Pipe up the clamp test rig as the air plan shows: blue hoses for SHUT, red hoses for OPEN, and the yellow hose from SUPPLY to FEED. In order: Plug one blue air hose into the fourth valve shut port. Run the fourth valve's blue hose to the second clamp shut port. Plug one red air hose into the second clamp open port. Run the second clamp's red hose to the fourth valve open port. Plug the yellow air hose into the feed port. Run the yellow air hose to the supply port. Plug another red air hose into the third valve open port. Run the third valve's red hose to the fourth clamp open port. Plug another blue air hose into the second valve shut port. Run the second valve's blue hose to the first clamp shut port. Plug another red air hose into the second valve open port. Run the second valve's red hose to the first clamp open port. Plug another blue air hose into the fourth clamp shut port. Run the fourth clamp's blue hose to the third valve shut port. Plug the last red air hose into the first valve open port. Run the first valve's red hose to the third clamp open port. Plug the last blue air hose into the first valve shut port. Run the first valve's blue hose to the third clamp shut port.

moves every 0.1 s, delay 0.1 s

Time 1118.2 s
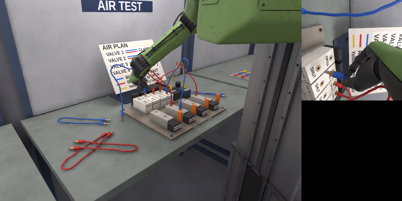C523 R494585502551561561419511557000t520538625i521557626m506533591r490542612e545506477

R509501511502502499500
R509501510502502499500
R509502509502502499500
R508502508501502499500
R507502506501502499500
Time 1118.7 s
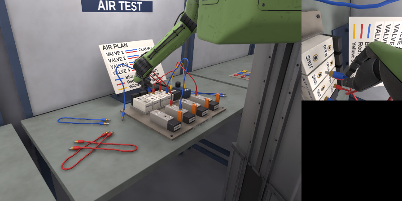C523 R499586508555557561422511561000t520538625i521557626m506533591r490542612e546506477

R506502505
R505502505
R504502504500501500500
R503502503
R503502502500501500500
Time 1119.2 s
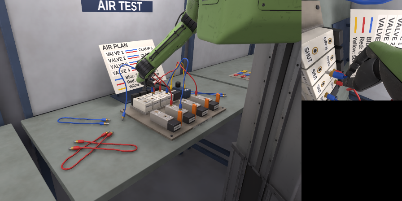C523 R502588511557556560423511563000t520538625i521557626m506533591r490542612e546506477

R503502502
R502501501
hold
hold
hold
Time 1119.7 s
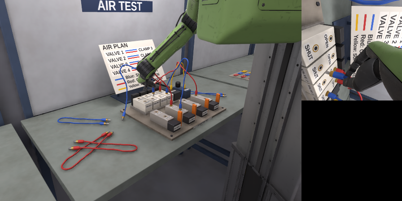C523 R504588512558556560424511564000t520538625i521557626m506533591r490542612e547506477

hold
hold
hold
hold
hold
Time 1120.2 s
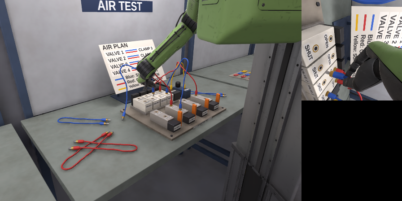C523 R504588512558556560424511564000t520538625i521557626m506533591r490542612e547506477

hold
hold
hold
hold
hold
hold
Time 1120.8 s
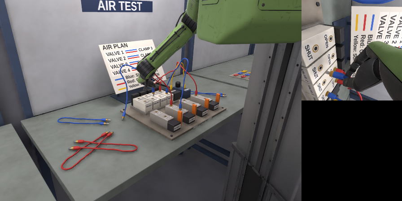C523 R504588512558556560424511564000t520538625i521557626m506533591r490542612e547506477

hold
R500500500500502501500
R500501500501503501500
R500501501501504502500
R500501502501505502500
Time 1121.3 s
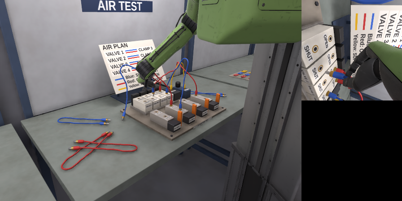C523 R504589512559556558425510566000t520538625i521557626m506533591r490542612e547507476

R500501501501505502500
R500501500501506502500
R500502500501506502500
R499502500501505502500
R500501500501505502500
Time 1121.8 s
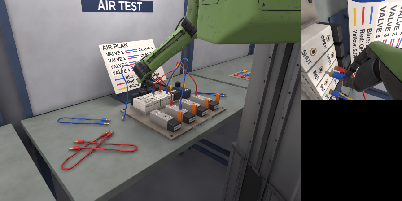C523 R504590513562557553432506573000t520538625i521557626m506533591r490542612e546511474

R500502500501505502500
R500502500501504501500
R499501499500503501500
R500501498500503501500
R500501499500503501500
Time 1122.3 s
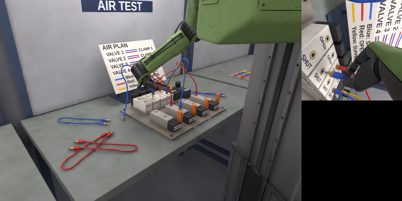C523 R504591512565558549438503579000t520538625i521557626m506533591r490542612e546515473

hold
R500500500500500500500
hold
hold
R500501500500502500500
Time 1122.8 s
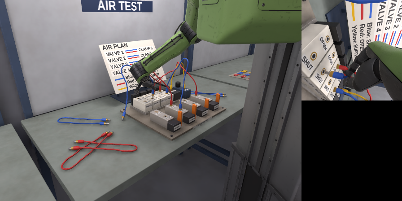C523 R504591512566559547440502580000t520538625i521557626m506533591r490542612e545516472

R499502500500504500500
R499503500500504500500
R500503500500504500500
R500503499500503500500
R500502500500503500500
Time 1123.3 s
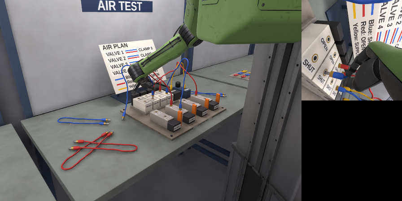C523 R503593512569558543446502584000t520538625i521557626m506533591r490542612e544519470

hold
hold
hold
hold
hold
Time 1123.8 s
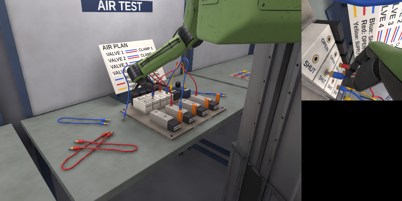C523 R503593512570558542447502585000t520538625i521557626m506533591r490542611e543520469

hold
R500501499
R500506499e500506500
R500509500e500510500
R500508500
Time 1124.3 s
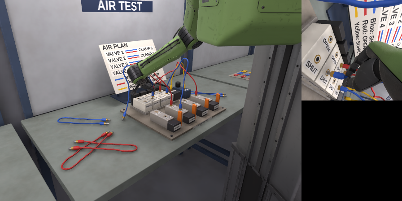C523 R504595512570558542447502585000t519538625i521557626m506533591r490542611e543521469

hold
hold
hold
hold
hold
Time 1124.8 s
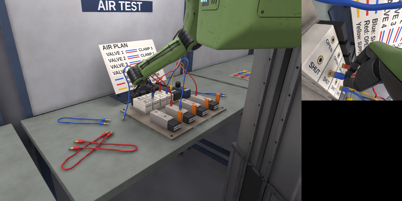C523 R503596512570559542447503585000t519538625i521557626m506533591r490542611e543522469

hold
hold
hold
hold
hold
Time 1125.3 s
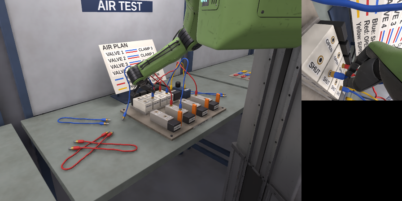C523 R503596512570559542447503585000t519538625i521557626m506533591r490542611e543522469

hold
hold
Rt501505498i500495498
hold
hold
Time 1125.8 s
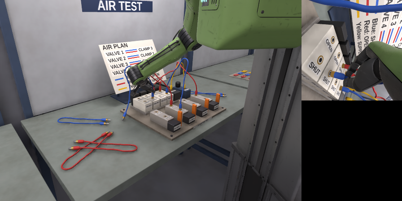C523 R503596512570559542447503585000t519538625i521556626m506533591r490542611e543522469

hold
hold
hold
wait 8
R500503500e501503500
R500508500e501508500
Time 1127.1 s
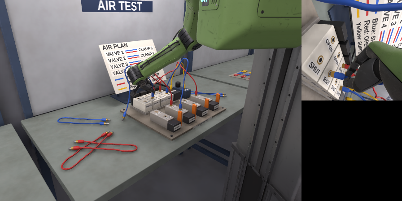C523 R503596512570559542447503585000t519538624i521556626m506533591r490542611e543522469

R501512500i499494498e501512500
R501513500t501506499i499490497e501511500
Rt505510498i499487495
Rt506515496i499485494
Rt508520493i499484493
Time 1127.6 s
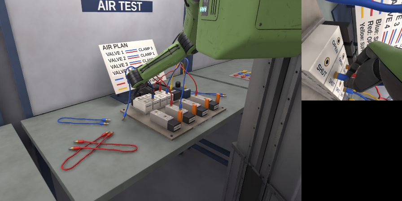C523 R503599512570558542447502585000t518537625i521555625m505533591r490542611e543526470

Rt509524490
Rt510528487i500484493
hold
hold
hold
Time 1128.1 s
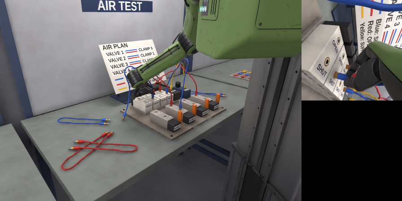C523 R503599512570558542447502585000t518539625i521556626m505534591r490542611e543526470

hold
hold
hold
hold
hold
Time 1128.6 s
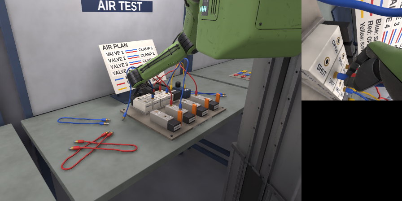C523 R503599512570558542447502585000t518539625i521556626m505534591r490542611e543526470

hold
hold
hold
hold
hold
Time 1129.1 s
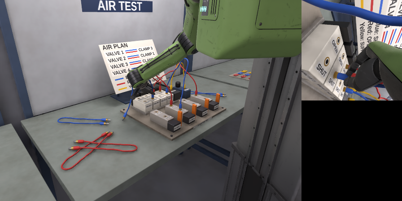C523 R503599512570558542447502585000t518539625i521556626m505534591r490542611e543526470

hold
hold
hold
Rt503492500i500508500
Rt505487499
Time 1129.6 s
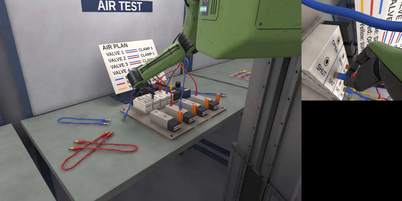C523 R503599512570558542447502585000t518539625i521557626m505534591r490542611e543526470

Rt507485499i499508500
Rt504489500i500507500
Rt498501501i500501500
Rt496507501i501498500
Rt496508500i500496500
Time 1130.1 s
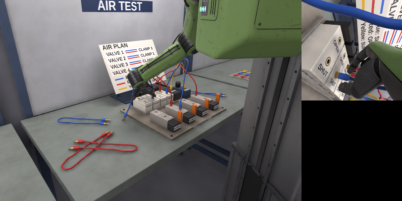C523 R503600512570558542447502585008t523526625i521566625m506533591r490541611e543526470

Ri500497500
Rt499503500
hold
Rt499501500
hold
R500500500
R500497500e500496500
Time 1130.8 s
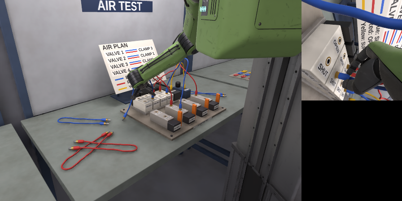C523 R503600512570558542447502585000t520534625i521562625m506533591r490541611e543526469

R500491500e500491500
R500489500e500489500
R500492500
hold
hold
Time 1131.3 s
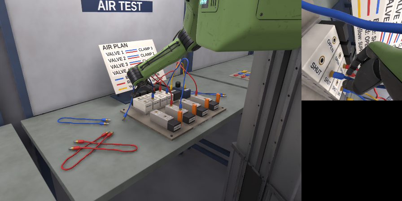C523 R503596512570558542447502585000t519534625i521562625m506533591r490542611e543523469

hold
R501499500
hold
R501499500
hold
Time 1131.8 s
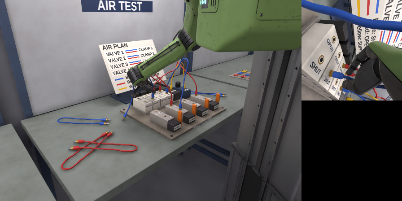C523 R504596512570558542447502585000t519534625i521562625m506533591r490542611e543523470

hold
R500500500
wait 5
Rt501509499i500492499
hold
Ri499491499
hold
